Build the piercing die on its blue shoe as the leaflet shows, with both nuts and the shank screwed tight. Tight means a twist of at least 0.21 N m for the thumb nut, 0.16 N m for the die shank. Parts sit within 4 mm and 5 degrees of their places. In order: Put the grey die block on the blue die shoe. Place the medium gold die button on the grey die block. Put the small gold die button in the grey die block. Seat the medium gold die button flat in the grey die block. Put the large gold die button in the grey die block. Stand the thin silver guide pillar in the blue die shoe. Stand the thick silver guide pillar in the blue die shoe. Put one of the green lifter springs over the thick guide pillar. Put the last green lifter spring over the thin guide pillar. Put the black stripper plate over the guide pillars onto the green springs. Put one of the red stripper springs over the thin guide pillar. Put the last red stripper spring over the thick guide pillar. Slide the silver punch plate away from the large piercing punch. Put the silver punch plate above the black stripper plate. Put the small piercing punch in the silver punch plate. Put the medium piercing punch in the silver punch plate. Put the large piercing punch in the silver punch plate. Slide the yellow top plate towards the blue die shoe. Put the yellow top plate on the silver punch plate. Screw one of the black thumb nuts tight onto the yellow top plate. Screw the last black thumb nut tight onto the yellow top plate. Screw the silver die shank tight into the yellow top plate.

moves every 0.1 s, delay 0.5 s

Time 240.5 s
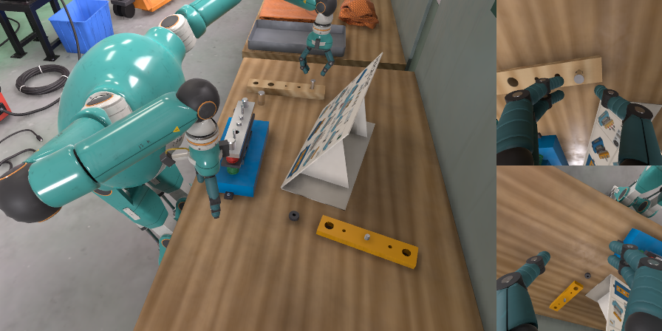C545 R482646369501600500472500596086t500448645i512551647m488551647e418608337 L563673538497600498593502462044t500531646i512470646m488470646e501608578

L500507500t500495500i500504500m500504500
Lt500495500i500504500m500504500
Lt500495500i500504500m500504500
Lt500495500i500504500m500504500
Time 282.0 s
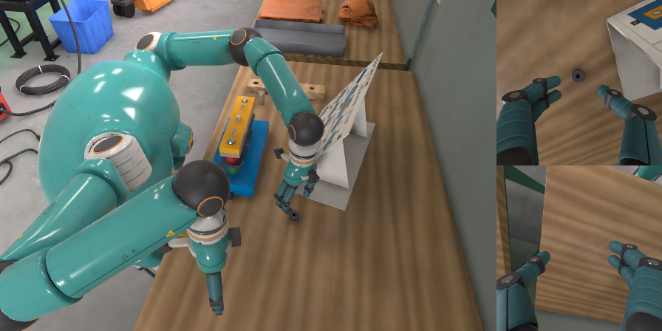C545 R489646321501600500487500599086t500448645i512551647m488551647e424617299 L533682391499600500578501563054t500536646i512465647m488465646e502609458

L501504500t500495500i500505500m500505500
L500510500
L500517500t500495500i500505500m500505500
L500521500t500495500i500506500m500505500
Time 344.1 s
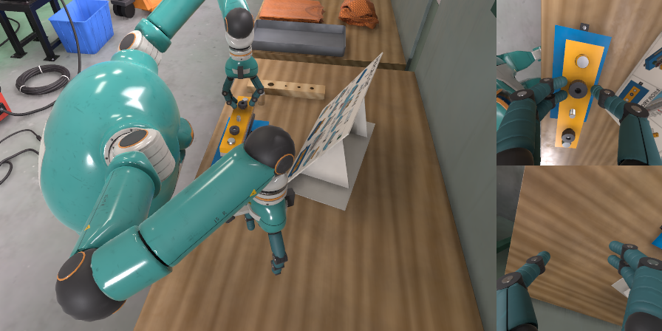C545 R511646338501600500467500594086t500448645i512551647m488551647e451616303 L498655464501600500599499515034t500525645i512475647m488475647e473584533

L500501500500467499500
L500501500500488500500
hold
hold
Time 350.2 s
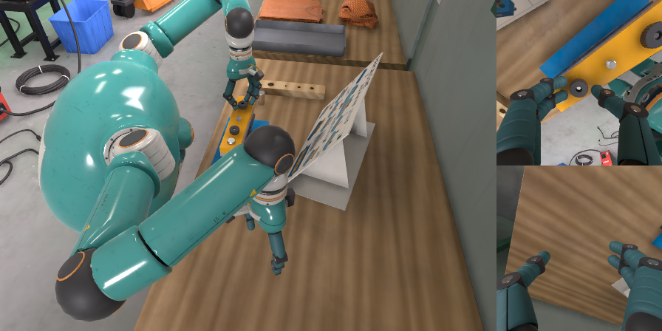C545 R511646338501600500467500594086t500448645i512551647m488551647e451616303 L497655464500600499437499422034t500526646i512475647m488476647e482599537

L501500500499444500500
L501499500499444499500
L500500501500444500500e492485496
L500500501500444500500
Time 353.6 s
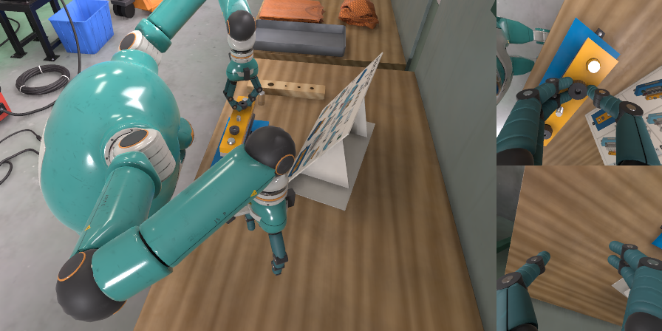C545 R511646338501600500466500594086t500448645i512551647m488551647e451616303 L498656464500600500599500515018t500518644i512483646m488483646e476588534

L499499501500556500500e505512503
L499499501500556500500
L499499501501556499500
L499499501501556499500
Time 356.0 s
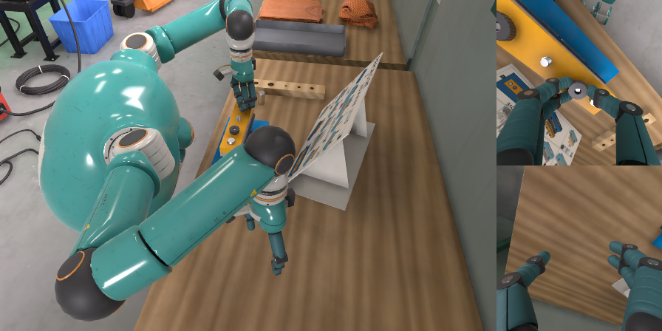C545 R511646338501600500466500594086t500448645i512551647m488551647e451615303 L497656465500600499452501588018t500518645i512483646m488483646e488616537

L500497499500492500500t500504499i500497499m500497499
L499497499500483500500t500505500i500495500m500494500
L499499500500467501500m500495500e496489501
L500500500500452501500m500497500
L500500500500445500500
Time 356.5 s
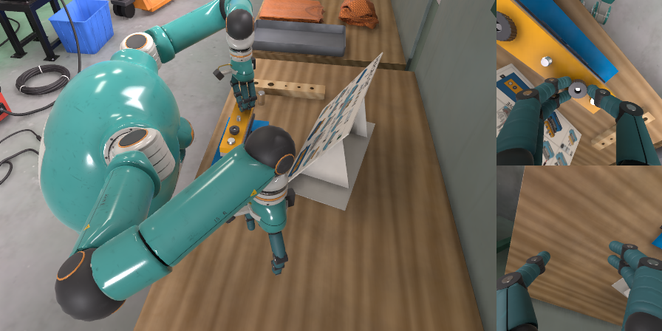C545 R511646338501600500467500594086t500448645i512551647m488551647e451615303 L497656465500600500452500588023t500520645i512480647m488481647e488615536

L499500499500443499500e493484501
L499500499499443500500
L500499500499444500500
L501500500499444500500e492485502
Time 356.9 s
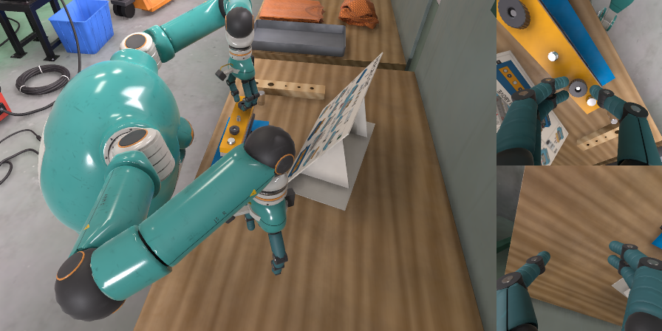C545 R511646338501600500466500594086t500448645i512551647m488551647e451616303 L497655464499600500423499564032t500525645i512476647m488476647e487611536

L500500499499443500500
L500500499500443500500
L501500500500444500500e493485498
L501500500499444500500
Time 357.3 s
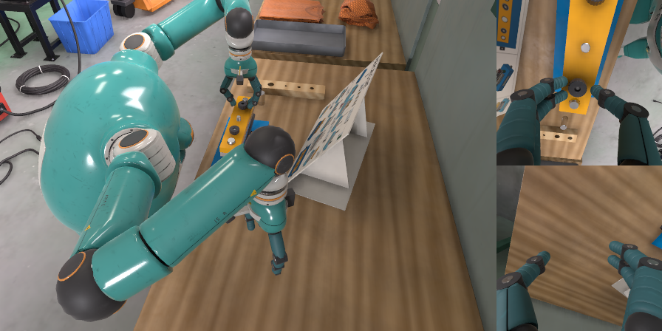C545 R511646338501600500467500594086t500448645i512551647m488551647e451616303 L497655464499600499400499496033t500525645i512475647m488475646e485606537

L500500500499443500500
L500500500500443500500e492484498
L501499500500444500500
L501499500500444499500
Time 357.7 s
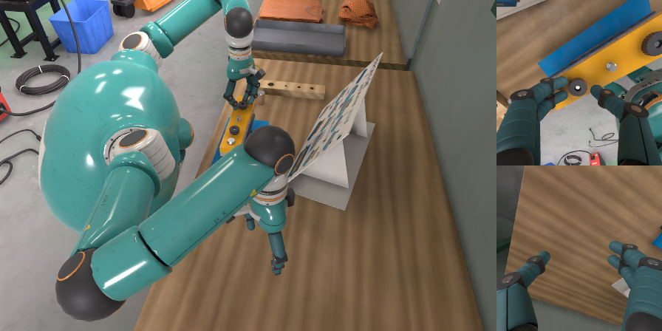C545 R511646338501600500467500594086t500448645i512551647m488551647e451616303 L497655464500600499446499416033t500525645i512475647m488475646e481598537

L501500500500444500500e492485496
L501500500499444500500
L500500501499443499500
L500500501500443500500e491484495
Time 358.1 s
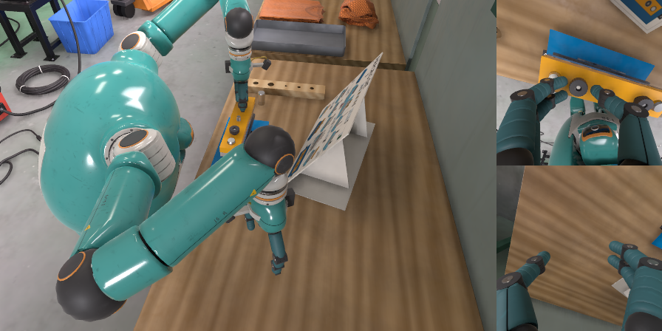C545 R511646338501600500467500594086t500448645i512551647m488551647e451616303 L497655464500600499517499401033t500525645i512475647m488475646e479594536

L500500501500444500500
L500500500499444500500
L500500501499444500500
L500500501500443500500e495492496
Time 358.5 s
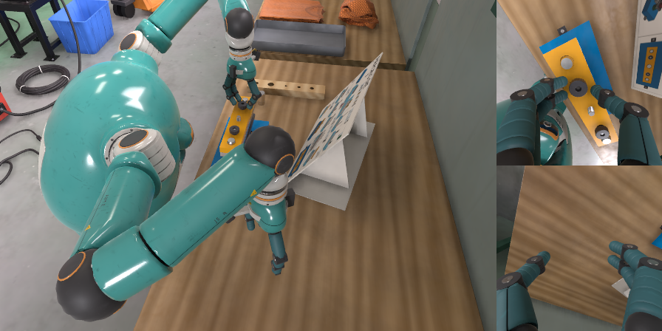C545 R511646338501600500466500594086t500448645i512551647m488551647e451616303 L498655464501600500590499456033t500525645i512475647m488475646e475586534

L499501500500443500500
L499501500499444500500
L499501500500448500500
L500501500500467500500
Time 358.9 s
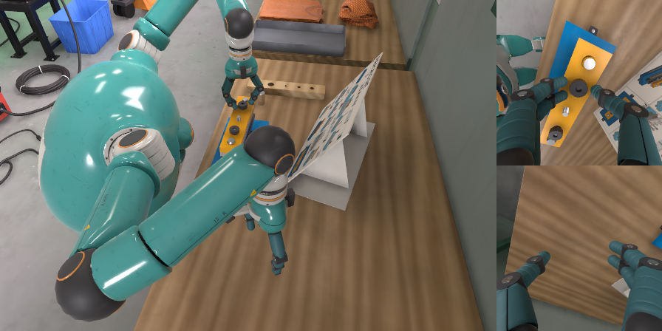C545 R511646338501600500467500594086t500448645i512551647m488551647e451616303 L498655464501600501596499528033t500525645i512475647m488475646e472581532

hold
L500500501500498500500
hold
hold
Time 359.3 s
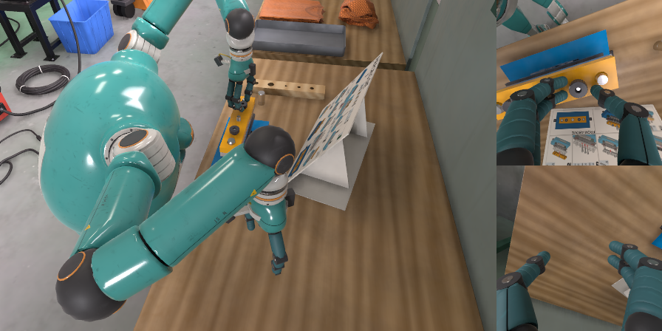C545 R511646338501600500466500594086t500448645i512551647m488551647e451616303 L497655464500600501542500591033t500525645i512475647m488475646e469577530

L500502500500502500500t500497500i500504500m500504500
L501503500499505500500t500491500i500505500m500510500
L501503499499512500500t500496500i500505500m500505500
L500501500500521500500t500496500i500505500m500505500
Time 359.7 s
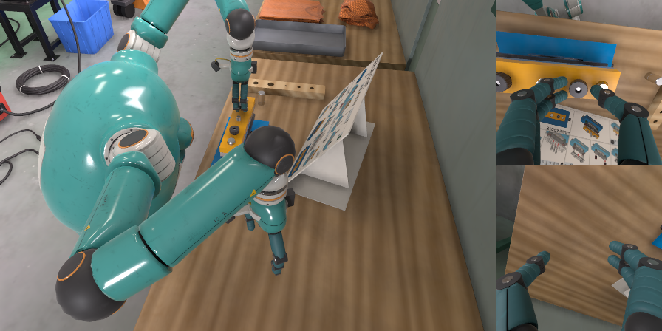C545 R511646338501600500467500594086t500448645i512551647m488551647e451616303 L497655464499600501513499599033t500525645i512475647m488475646e468575529

L500500500500535500500t500501500i500505500m500499500
L500500499500548500500t500496499i500503499m500504499
L500500500501554500500t500487496i500509497m500510497e509513505
L501500500501556500500t500479491i500513494m500516494
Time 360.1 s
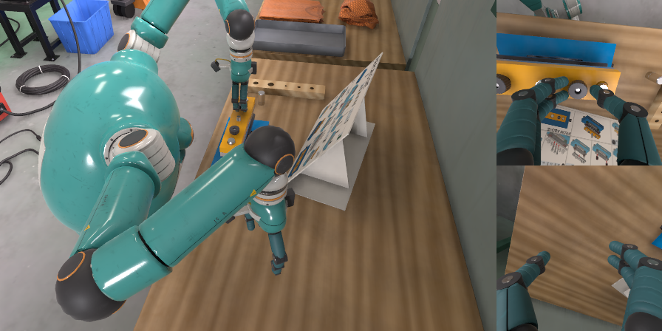C545 R511646338501600500467500594086t500448645i512551647m488551647e451616303 L497656464499600500517500599028t500523645i512478647m488478646e468576529

L501500499501556501500t500475488i500517493m500519492
L500500499500556501500t500477489e508513504
L499500499500555500500t500476488i500518493m500520492
L499499499500556500500t500473486i500520491m500522490
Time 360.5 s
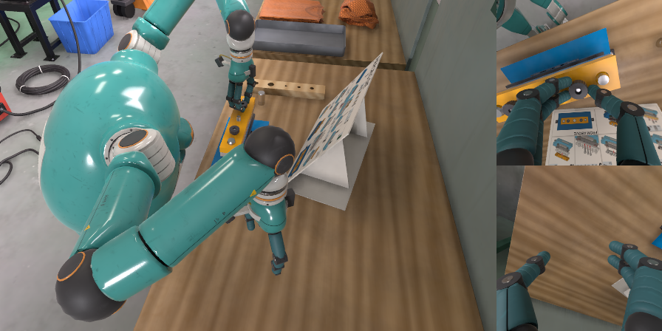C545 R511646338501600500467500594086t500448645i512551647m488551647e451616303 L498656464499600500562500578022t500521645i512482647m488481647e471580532

L499499499501556500500t500472485i500521491m500523490
L499500500501556500500e507512503
L499499500500556500500i500520491
L499499500500555500500t500475487i500518492m500520491
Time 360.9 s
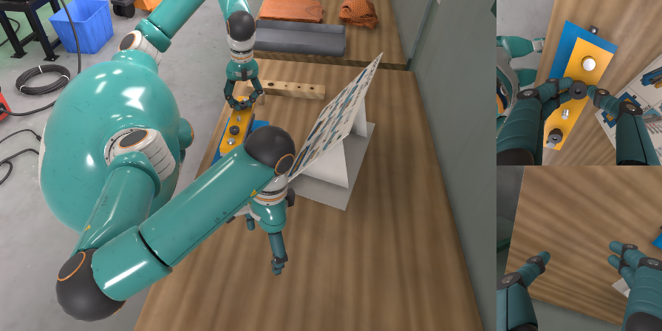C545 R511646338501600500466500594086t500448645i512551647m488551647e451616303 L498656464499600501600501496018t500518645i512483646m488483646e476588534

L499499500500555500500t500473485i500520491m500523490e505512504
L499499500501556500500
L499499500501556500500t500472485
L499499501500556500500e505513502
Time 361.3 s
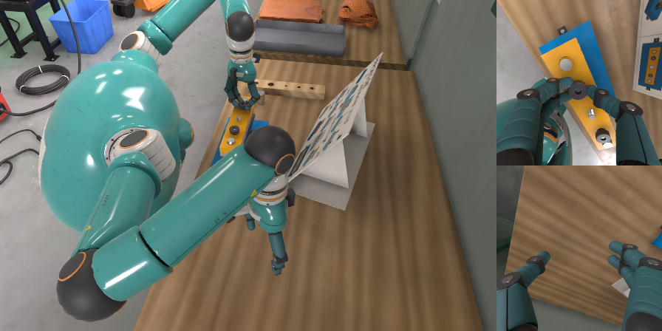C545 R511646338501600500467500594086t500448645i512551647m488551647e451616303 L498656464500600501564500423017t500518645i512484646m488483646e479594536

L499499501500556500500
L499499501501556500500
L500499501501556500500e505511500
L500499501500555500500
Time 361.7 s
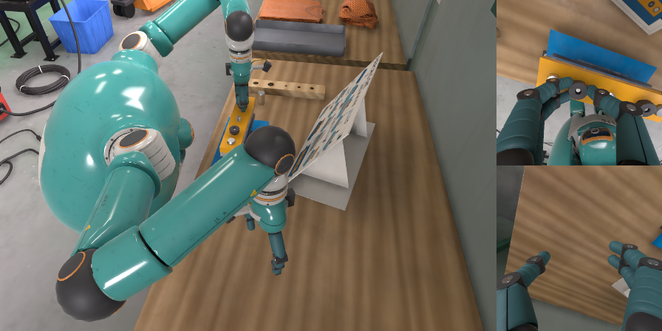C545 R511646338501600500467500594086t500448645i512551647m488551647e451616303 L498656464501600500497500400017t500518644i512484646m488483646e482598536

L500499501500555500500
L500499501500556500500
L501499501501556500500e505512499
L501499501501556500500
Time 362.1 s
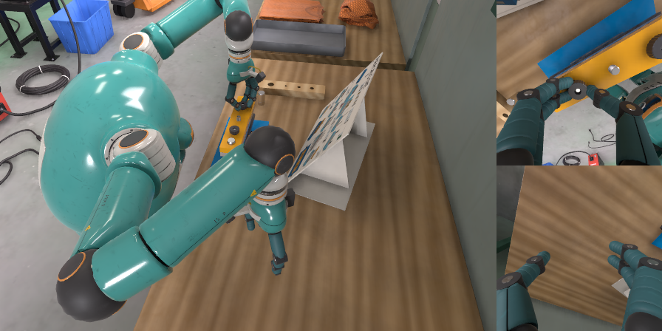C545 R511646338501600500467500594086t500448645i512551647m488551647e451616303 L497657464501600500423501436017t500518644i512483646m488483646e484605537

L501499500501556500500
L501499500500552500500e504511499
L501499500500532500500
L500499500500512500500
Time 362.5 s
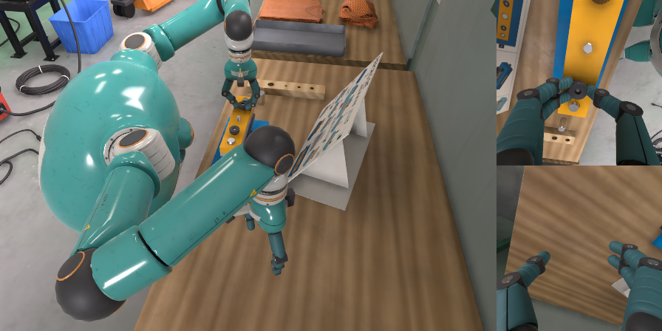C545 R511646338501600500466500594086t500448645i512551647m488551647e451616303 L497657464500600499403500524017t500517644i512483646m488483646e487612537

hold
Lt500475487i500519492m500522490
Lt500480491i500514494m500517493
Lt500481492i500514495
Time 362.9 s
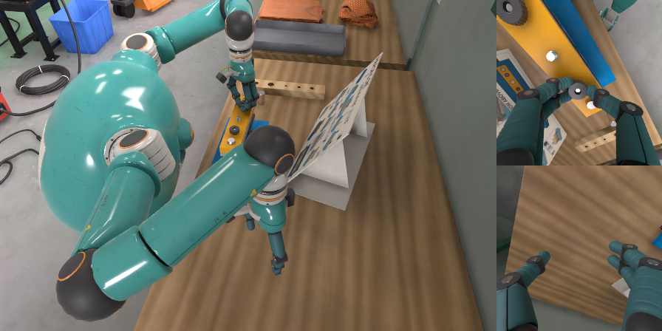C545 R511646338501600500467500594086t500448645i512551647m488551647e451616303 L497657464500600499447501585017t500517644i512483646m488483646e489617536

L500498499t500481491
Lt500480491
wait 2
L500496500t500490496i500507497m500509497
L500495500t500500499i500501500m500501500
L500495500501500500500t500502500i500499500m500499500
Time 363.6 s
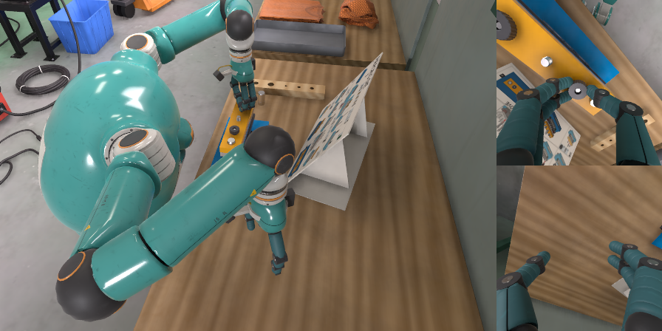C545 R511646338501600500467500594086t500448645i512551647m488551647e451616303 L497657464500600499451500587018t500518645i512483646m488483646e489617536

L500495500501498500500t500502500i500497500m500498500
L500497500500492500500t500503500i500497500m500496500
L500498500500483500500t500505500i500495500m500495500
L500499500500467501500i500495500m500495500
L500500500500452501500e495487501
L499500499500445500500
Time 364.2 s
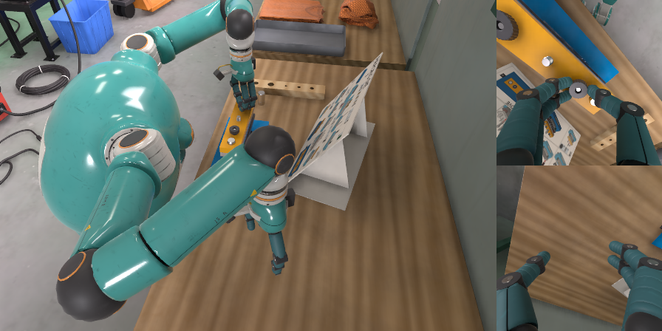C545 R511646338501600500467500594086t500448645i512551647m488551647e451616303 L497656464500600500451500587022t500520645i512482647m488482647e489616536

L499500499499444499500
Re500501500 L500501500499444500500e493486503
L500500500499444500500t500500501
L500499499500444500500
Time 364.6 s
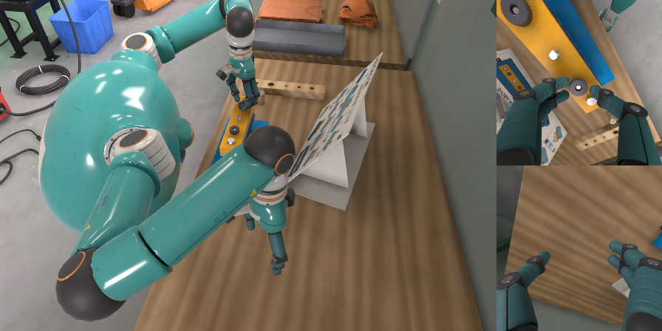C545 R511646338501600500467500594086t500448645i512551647m488551647e451616303 L497654464499600500422499563031t500525645i512477647m488476647e488612536

L500499499500444500500e493484500
L501500499499443500500
L501500500499444500500
L501500500500444500500e493485499
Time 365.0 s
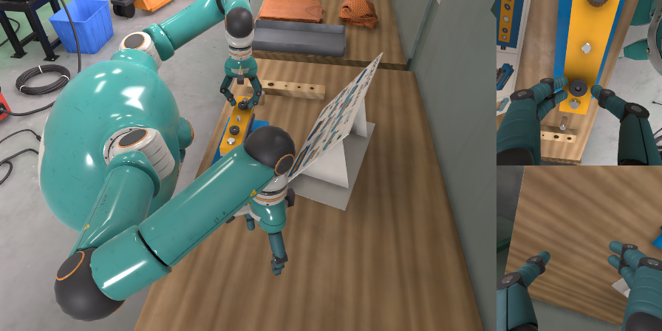C545 R511646338501600500466500594086t500448645i512551647m488551647e451615303 L497655464499600499401499484033t500526645i512475646m488475647e485606537

L501499500500444500500
L500499500500444499500
L500500500499444499500e492485497
L501500500499444500500
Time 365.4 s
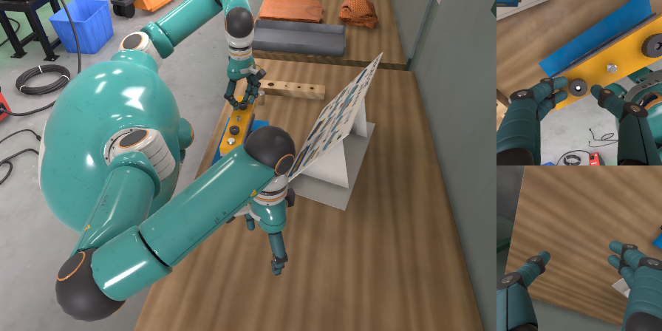C545 R511646338501600500466500594086t500448645i512551647m488551647e451616303 L497654464500600499438499421033t500526646i512475646m488475647e483601537

L501500500499443500500
L500500501500443500500e492485496
L500500501500444500500
L500500501499444500500
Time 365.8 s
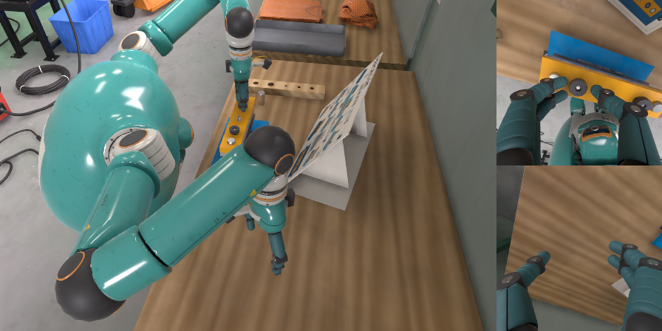C545 R511646338501600500467500594086t500448645i512551647m488551647e451616303 L498654464501600500527500404033t500526646i512475646m488475647e479593536

L500500501499444500500e491485495
L500500501500444500500
L500499500500444500500
L500500500500444500500
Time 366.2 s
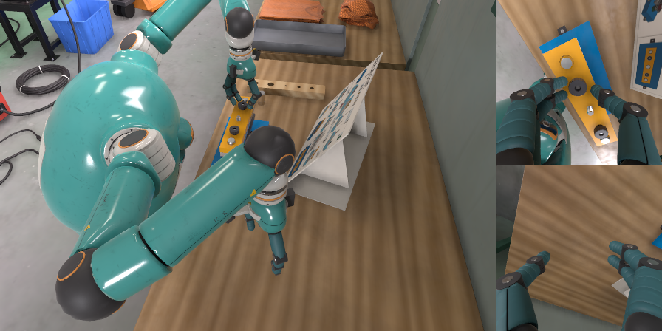C545 R511646338501600500467500594086t500448645i512551647m488551647e451616303 L498654464501600501590500457033t500526646i512475646m488475647e476587534

L500501500499444500500e495493497
L499501501499444499500
L499501501500448500500
L499500500500467500500
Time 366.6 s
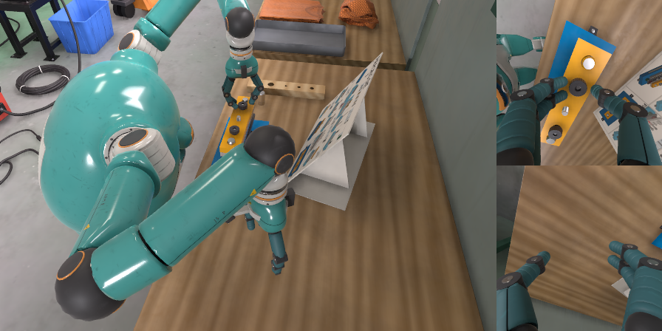C545 R511646338501600500467500594086t500448645i512551647m488551647e451615303 L498655464500600501592500539033t500526646i512475646m488475647e472581532

L500500500500488500500
L500500500
hold
hold
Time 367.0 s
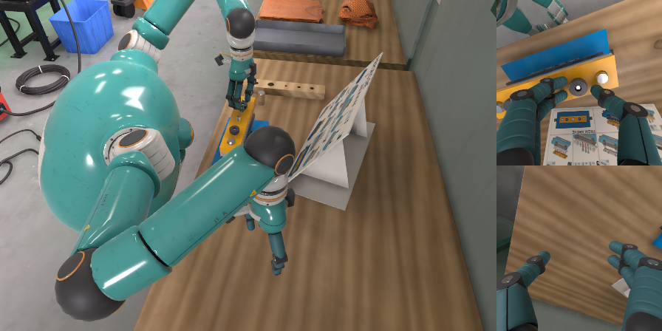C545 R511646338501600500466500594086t500448645i512551647m488551647e451616303 L498655464500600501533500594033t500526646i512475646m488475647e469577530

hold
L500501500
hold
L500501500
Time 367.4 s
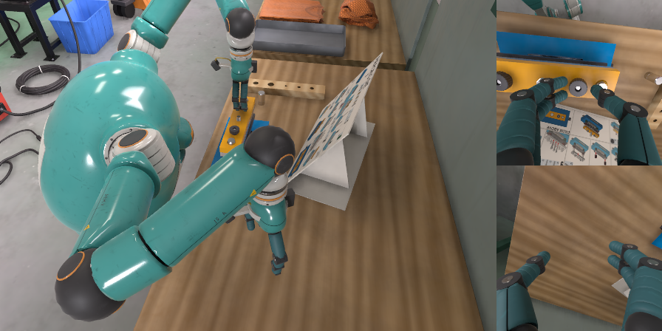C545 R511646338501600500467500594086t500448645i512551647m488551647e451616303 L498655464499600501514499599033t500526646i512475646m488475647e469577530

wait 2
L500502500500502500500t500495500i500504500m500505500
L500503500499503500500t500494500i500505500
L500502500499503500500t500494500m500505500
Lt500494500i500505500m500506500
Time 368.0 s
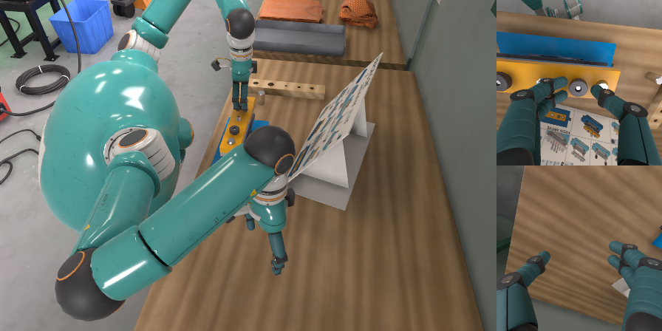C545 R511646338501600500467500594086t500448645i512551647m488551647e451616303 L498655464499600501515499599033t500526646i512475646m488475647e469577530

L500500500499501500500t500499500i500505500m500505500
L500500500500503500500i500505500m500506500
L500500500500507500500t500492497i500504499m500505498
L500500500500514500500t500479491i500513495m500514494
L500500501500530500500t500468483i500521490m500522489
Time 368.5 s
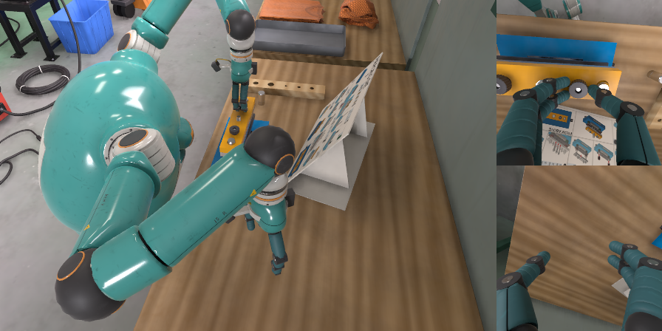C545 R511646338501600500467500594086t500448645i512551647m488551647e451616303 L498656464499600500518500598024t500520646i512480646m488480647e469578530

L500500500501546500500t500466480i500524488m500525488
L500500499501554500500t500467481
L500499499501556500500i500524489e508512504
L499499499500556500500t500468482
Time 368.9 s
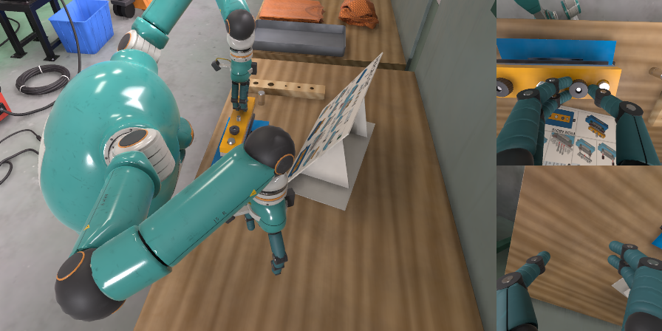C545 R511646338501600500467500594086t500448645i512551647m488551647e451616303 L498656464499600500526501597020t500520646i512482647m488483647e470579531

L499499499501555500500
L499499500501555500500
L499499500501556500500e507512503
L499499500501556500500
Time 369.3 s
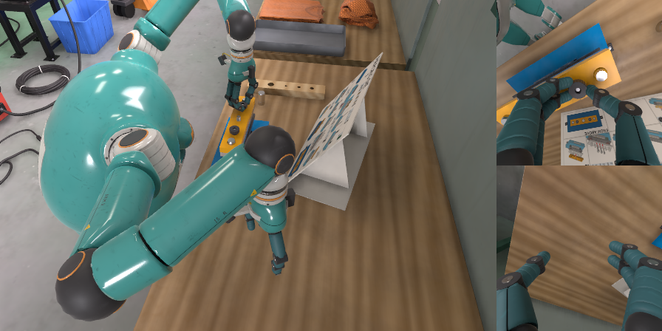C545 R511646338501600500467500594086t500448645i512551647m488551647e451616303 L498656464499600500575500567017t500517645i512483646m488483646e473583533

L499499500501555500500
L499499500500555501500e506512503
L498499500500556500500
L498499501501556500500
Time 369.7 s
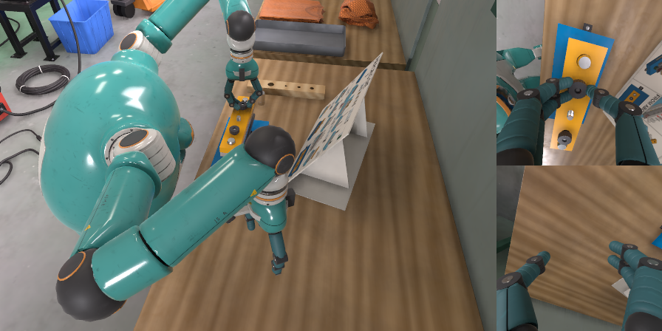C545 R511646338501600500467500594086t500448645i512551647m488551647e451616303 L498656464500600501598500479017t500517645i512483646m488483646e478591535

L499499501501555500500
L499499501501555500500e505512502
L499499501500556500500
L499499501500556500500
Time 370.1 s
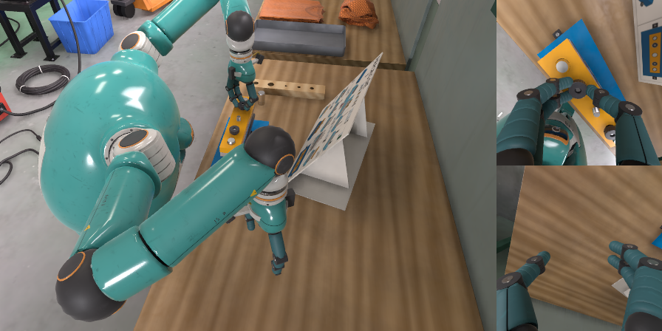C545 R511646338501600500467500594086t500448645i512551647m488551647e451616303 L498656464500600501551500414017t500517645i512483646m488483646e481596536

L499499501501555500500e505512501
L500499501501555500500
L500499501500556500500
L500499501500556500500t500470484i500522490m500523490e504512501
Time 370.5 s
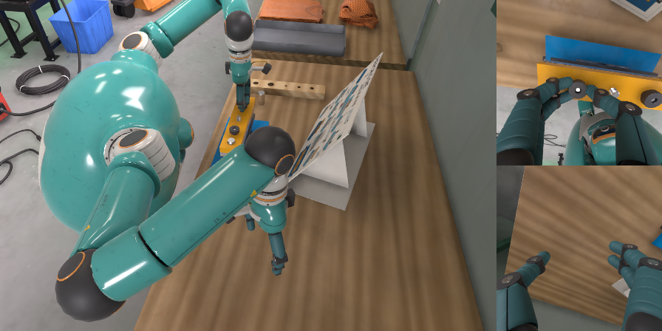C545 R511646338501600500466500594086t500448645i512551647m488551647e451616303 L497656464501600501481501402017t500517645i512483646m488484646e483601536

L500499501501552500500t500475488i500518492m500519492
L500498500501533500500t500477489i500517493m500517493
L500499500
Lt500475488i500519492m500519492
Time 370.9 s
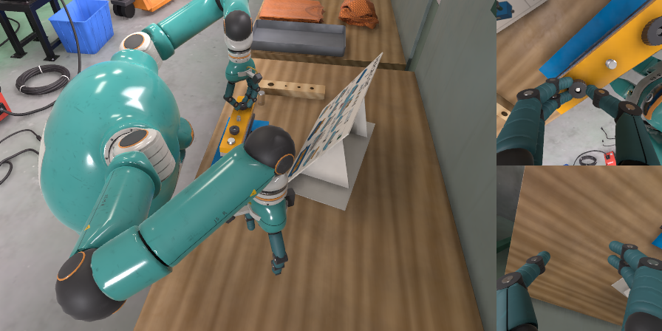C545 R511646338501600500467500594086t500448645i512551647m488551647e451616303 L497656464501600500409501458017t500517645i512483646m488483646e486609537

Lt500472486i500521491m500521491
Lt500469483i500524489m500524489
Lt500468482i500525488m500525488
L500498500
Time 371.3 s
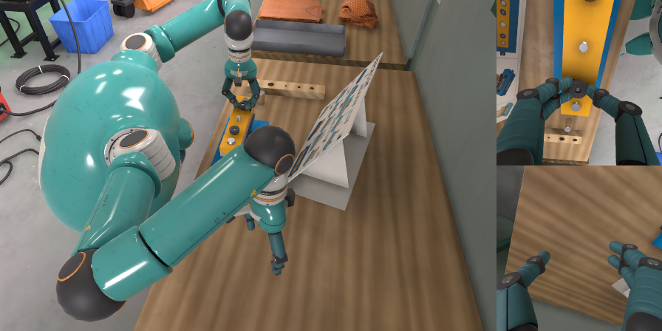C545 R511646338501600500466500594086t500448645i512551647m488551647e451616303 L497656464500600499401501515017t500518645i512483646m488483646e487612537

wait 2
L500497500500522500500
L501497500500543501500e503506498
L501497500501551501500e500497499
L501497500501548500500
L500497499501531500500
hold
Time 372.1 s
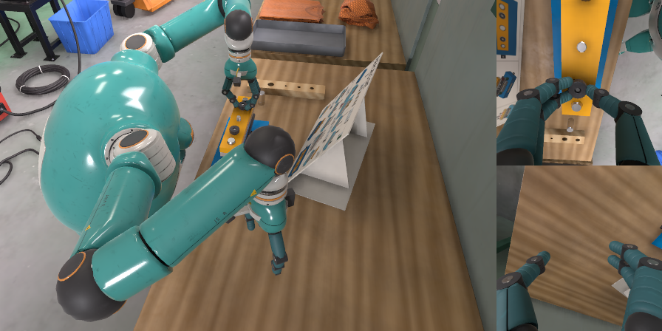C545 R511646338501600500467500594086t500448645i512551647m488551647e451616303 L497656464500600499401501516017t500517645i512483646m488483646e487612537

L499498498500503500500t500469483i500527487m500522490
L498498498
Lt500475488i500521491m500516493
L498497498t500491497i500508498m500506498
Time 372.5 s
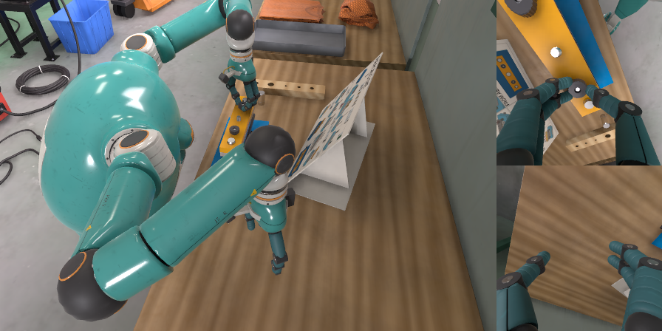C545 R511646338501600500466500594086t500448645i512551647m488551647e451616303 L498656465500600500432500574017t500517645i512482646m488484646e488614537

L498496498t500501500i500499500m500499500
Lt500502500i500498500m500498500
Lt500503499i500497499m500497499
Lt500503499i500496499m500497499
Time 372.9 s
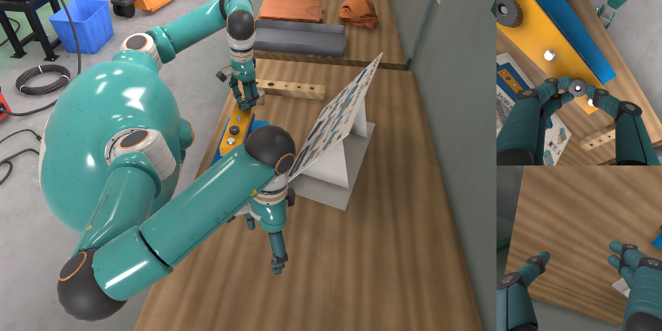C545 R511646338501600500467500594086t500448645i512551647m488551647e451616303 L498656465499600501440499580017t500517645i512481646m488486646e488614536

Lt500512499i500488500m500486499
Lt500514501i500488501m500481500
L500499500m500485501
L500495500i500495500m500493500
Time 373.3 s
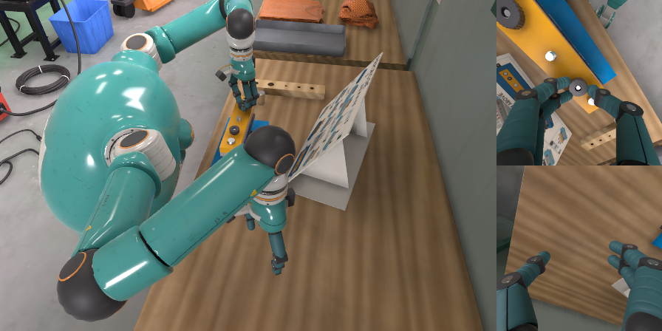C545 R511646338501600500467500594086t500448645i512551647m488551647e451616303 L498655464500600500441499581023t500520645i512479646m488482647e488614536

L500489501500499500500t500502500m500499500e497491500
L501481506500494500500m500501500e493485504
L503475512500487500500e488482509
L506480522500476500500e479478518
